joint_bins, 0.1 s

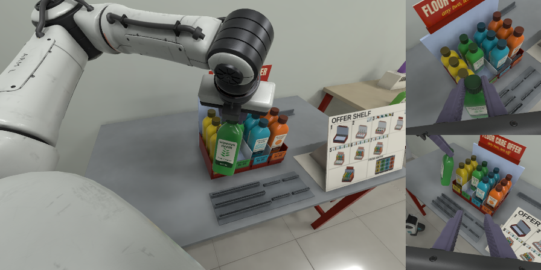R joints 105 45 -87 64 136 -83 -60, 573 -176 414, 7 74 -67, 99 -10 0, 44. L joints 115 41 -95 126 75 -98 101, 473 192 339, 56 22 -80, 34 -94 -2, 32. Torso joints 400. Base. Head 36 42. Camera 138 49 595, 60 44 -67, 59 -81 0

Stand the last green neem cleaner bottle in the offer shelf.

128 128 128 128 128 128 128 88 125 110 125 111 125 122 141 0 128 128 128 128 128 128
